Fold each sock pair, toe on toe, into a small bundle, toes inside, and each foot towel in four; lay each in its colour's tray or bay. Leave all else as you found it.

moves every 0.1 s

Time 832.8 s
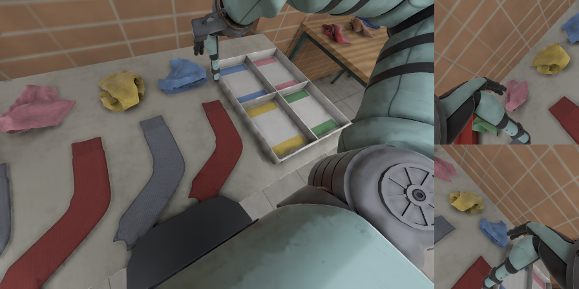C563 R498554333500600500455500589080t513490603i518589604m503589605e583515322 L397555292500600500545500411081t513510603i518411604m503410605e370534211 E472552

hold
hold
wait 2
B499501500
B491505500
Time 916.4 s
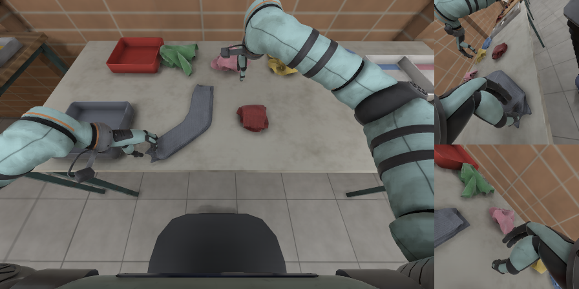C563 R521579363500600501501499600039t512514604i518565605m503565605e584552300 L445596299501600500419500442027t512480604i518441605m504441605e367565246 E500549

R547494478t500498500i500502500m500502500
R547494478t500493500i500506500m500506500
R546494477t500498500i500502500m500501500
R546494476t500493500i500507500m500507500
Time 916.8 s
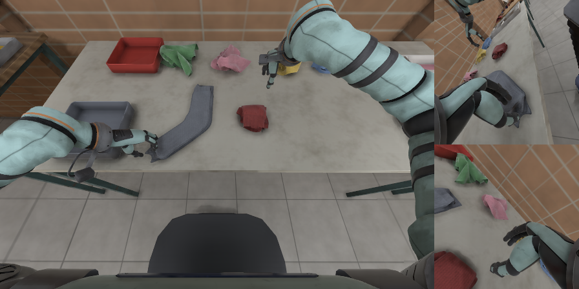C563 R541577353500600501501499600049t512509605i518570605m503570605e603550289 L445596299501600500419500442027t512480604i518441605m504441605e367565246 E500549

R544494476t501489500i500511500m500511500
R528495484t501485500i500515500m500516500
Rt501485499i500514499m500515500
hold
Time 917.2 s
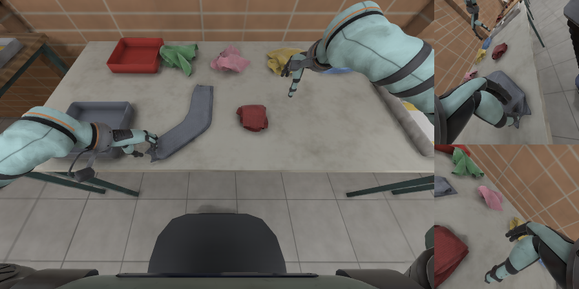C563 R553575347500600501501499600079t513494605i518586605m503585605e612547280 L445596299501600500419500442027t512480604i518441605m504441605e366566246 E500549

R500499500
hold
hold
hold
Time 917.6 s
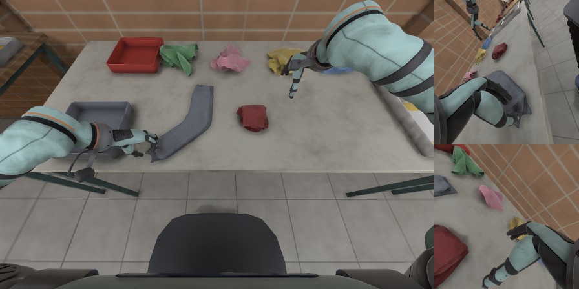C563 R553576347500600500501500600080t513490603i518589604m503590605e613547280 L445596299501600500419500442027t512480604i518441605m504441605e367565246 E500549

R500499500
hold
hold
hold
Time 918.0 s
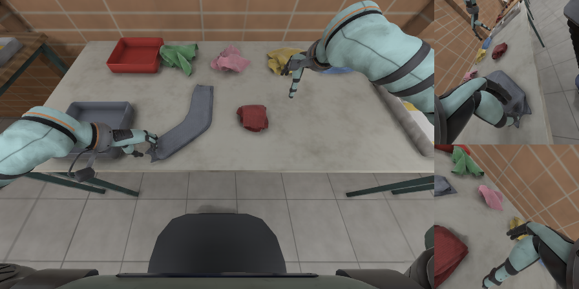C563 R553576347500600500501500600080t513490603i518589604m503590605e613547280 L445596299501600500419500442027t512480604i518441605m504441605e367565246 E500549

L505504504500499500500
L511510510500497500500i500499500m500499500
L513512513500496500500
L511511512501497500500
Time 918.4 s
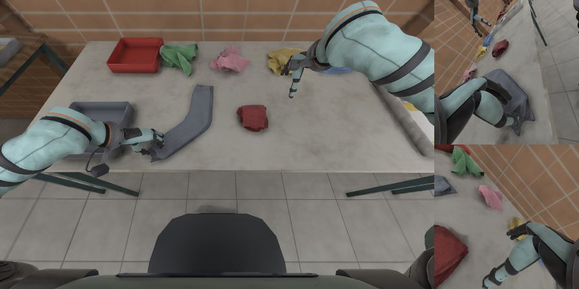C563 R553576347500600500501500600080t513490603i518589604m503590605e612547280 L449600303501600499421500439028t512480604i518440605m504440605e370570251 E500549

L506508507501498500500
L501506501
L500505498
L500505498
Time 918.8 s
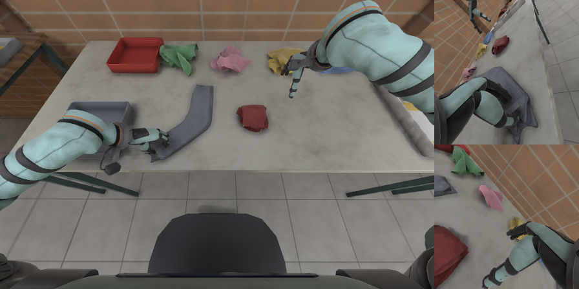C563 R553576347500600500501500600080t513490603i518589604m503590605e613547280 L450603305501600500422500438028t512481604i518440605m504440605e372574252 E500549

L500504499
L500504500
R500498499
Lt500498500i500501501m500502501
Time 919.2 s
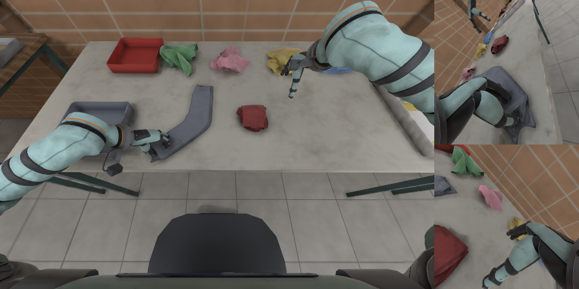C563 R553576347500600500501500600080t513490603i518589604m503590605e612547280 L451605305501600500422501438028t512481604i518441605m504441605e372575252 E500549

L500502500t501495499i500501500m500501500
Lt501489498i500505499m500502500
Lt501484496i500508498m500504499
hold
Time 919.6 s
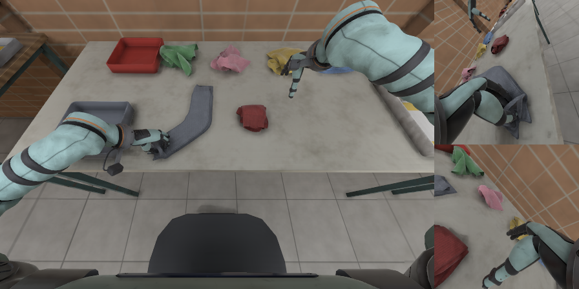C563 R553576347500600500501500600080t513490603i518589604m503590605e612547280 L451605306501600500422501438015t513472603i518445604m504443604e372575252 E500549

L500501500t501490497i499507498m500504499
Li499506499m500503500
L500501500t500496499
L501501500i500505499m500502500
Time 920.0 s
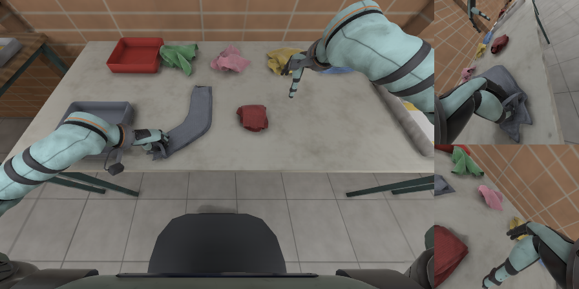C563 R553576347500600500501500600080t513490603i518589604m503590605e612547280 L451605306501600500422501438003t513464601i517450603m504448603e372576252 E500549

Lt501495498m500502500
Lt501494498i500505499m500502500
hold
L500501499
L501501500t501493498i500505499m500502500
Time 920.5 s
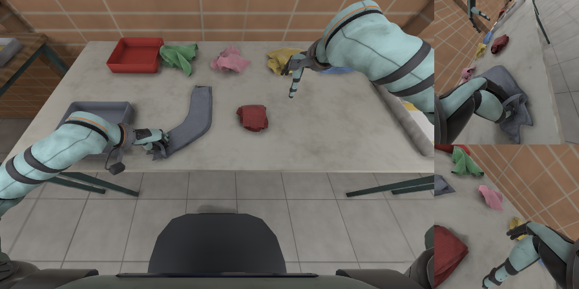C563 R553576347500600500501500600080t513490603i518589604m503590605e612547280 L451605306501600500422501438001t513465601i517451603m504450603e373576253 E500549

hold
Li500505498
Lt501492497i500506498
L501501499m500502500
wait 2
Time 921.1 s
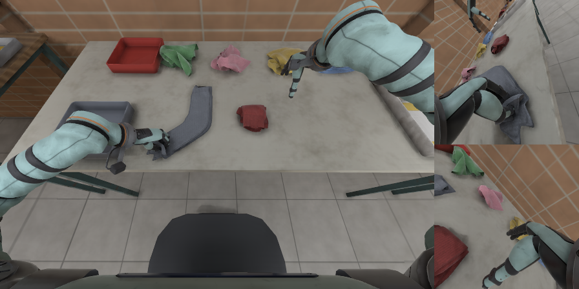C563 R553576347500600500501500600080t513490603i518589604m503590605e612547280 L452605306501600500422501438000t513465602i518452604m504452603e373576253 E500549

Lt501491497
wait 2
L502491501i499507498
L504482502m500502500e502493514
L505477502e502491516
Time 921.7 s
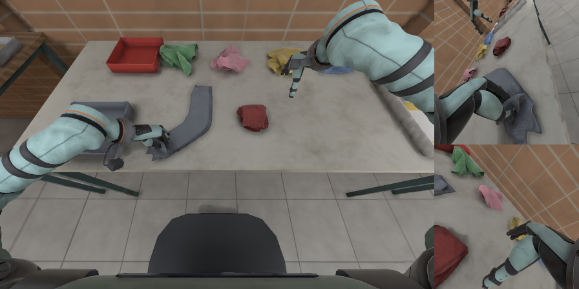C563 R553575347500600500501500600080t513490603i518589604m503590605e612547280 L453600307501600500422500438000t513464602i517451604m504452604e373574256 E500549

L504477502t501491496
L502485501t501490496i500508497
Lm500502499
hold
hold
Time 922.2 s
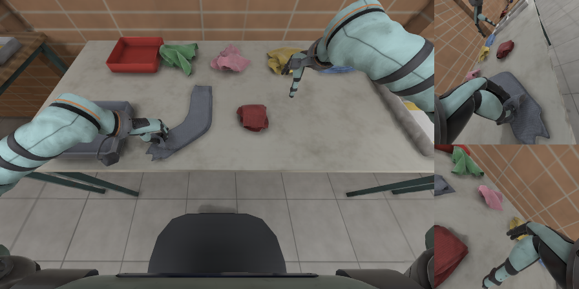C563 R553575347500600500501500600080t513490603i518589604m503590605e613547280 L454595307501600500422500438000t513464602i517451604m503452604e373570259 E500549

hold
hold
L500499499
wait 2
L507488506500497500500
L513478513500494500500
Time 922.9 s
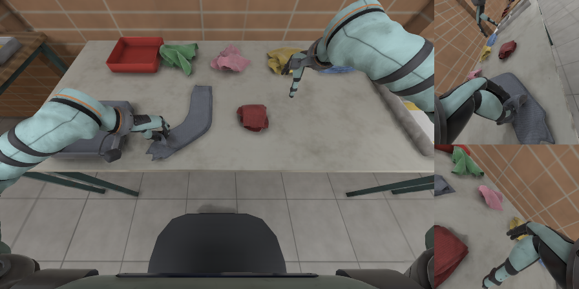C563 R553575347500600500501500600080t513490603i518589604m503590605e613547280 L456592310501600500424500435000t513464602i517451604m503452604e374569262 E500549

L515475515500493500500
L516475515500493500500
L518477518500492500500
L521480521501491500500
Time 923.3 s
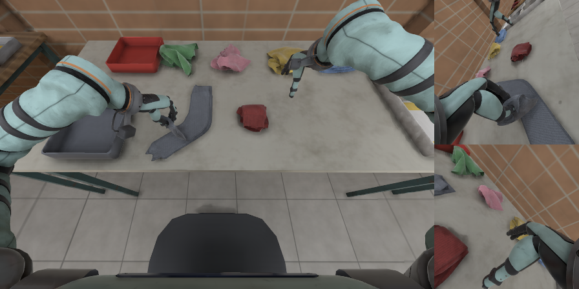C563 R553575347500600500501500600080t513490603i518589604m503590605e613547280 L463582318500600499432500427000t513464602i517451604m503452604e381563276 E500549

L522482523501490500500e526494532
L521484523500489500500e526495528
L519491524500489500500
L517498526501489500500
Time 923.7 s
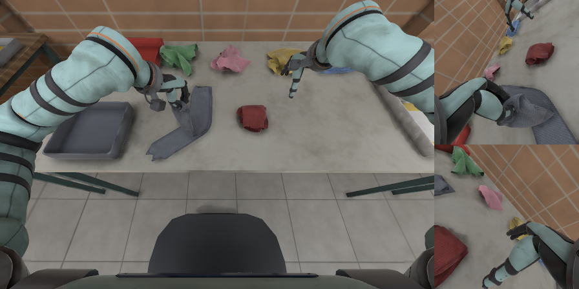C563 R553576347500600500501500600080t513490603i518589604m503590605e612547280 L472578327500600499443499418000t513464602i517451604m503452604e392560289 E500549

L515501526501489499500
L513503526501489499500
L510510524501489500500
L507517523501489500500
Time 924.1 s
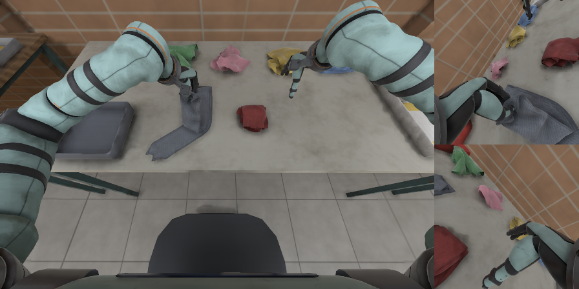C563 R553576347500600500501500600080t513490603i518589604m503590605e612547280 L478582340500600499460499408000t512464602i518451604m503452604e401560295 E500549

L506520522501489500500
L507521521501489500500
L506520517501491500500
L503519511501493500500
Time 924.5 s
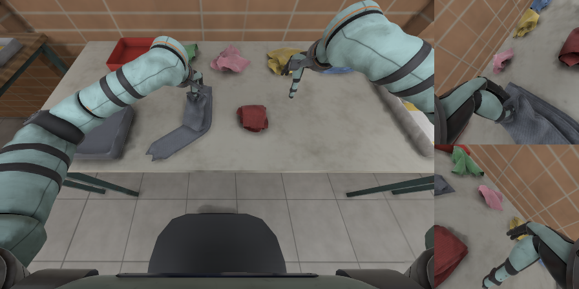C563 R553576347500600500501500600080t513490603i518589604m503590605e612547280 L481591349500600499474499403000t512464602i518452604m503452604e409565297 E500549

L501519508501493499500
L501518507501493499500
L501515504
L500510501m500503499
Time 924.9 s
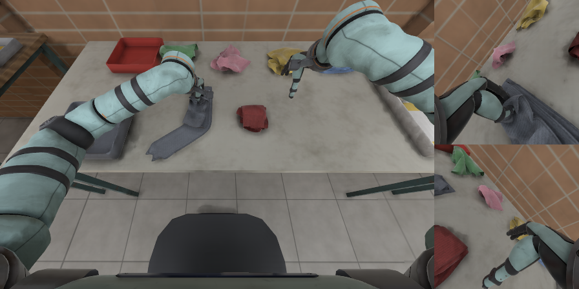C563 R553576347500600500501500600080t513490603i518589604m503590605e612547280 L482599352501600500482500402000t512464602i518452604m503452604e412569297 E500549

L500508500
L499507500t502492497i500507498m500502499
L499504501t502494499i500505499m500501500
L500500503t501496499i500504499
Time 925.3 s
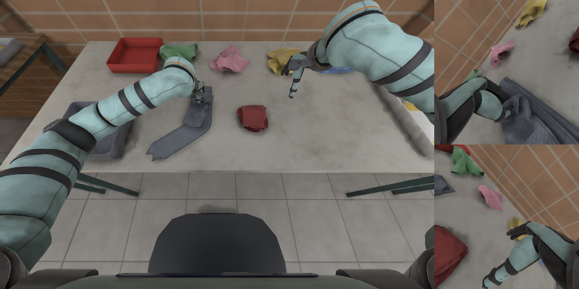C563 R553576347500600500501500600080t513490603i518589604m503590605e612547280 L482602353501600500482500402000t512464603i518452605m503452604e412571296 E500549

L500498503t501499499i499502499m500499500
L499497502t501504501i500499500m500498500
L499498502t500513502i500492501m500491501
L500498503t500509502i500496501m500496501
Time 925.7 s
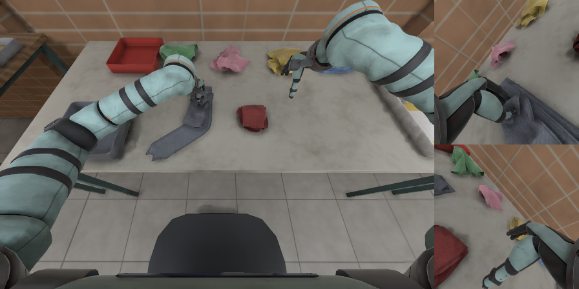C563 R553576347500600500501500600080t513490603i518589604m503590605e612547280 L482601355501600500482500402012t513471604i518448605m503447605e413571296 E500549

L500498503t500512501i500492501m500493501
L500498503t500509500i500492500m500493500
L501497504i500493500
L501497506
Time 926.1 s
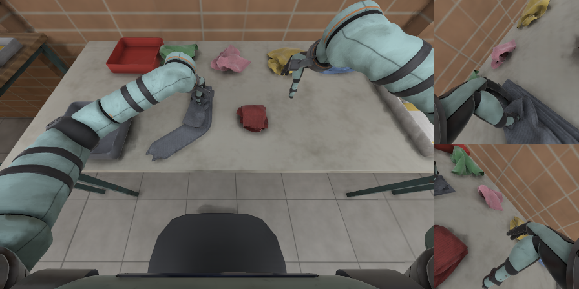C563 R553576347500600500501500600080t513490603i518589604m503590605e612547280 L483601357501600500482500402028t512481605i518440606m503440605e414570297 E500549

L501496506
L501494506
L500486503
L498478500
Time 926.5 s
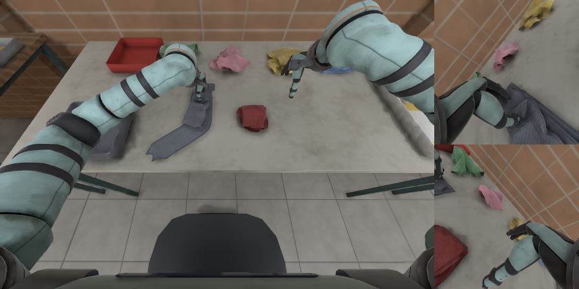C563 R553576347500600500501500600080t513490603i518589604m503590605e612547280 L483597359501600500482500402031t512482604i518439606m503439605e415568298 E500549

L498474499
L498476498
L499485499
hold
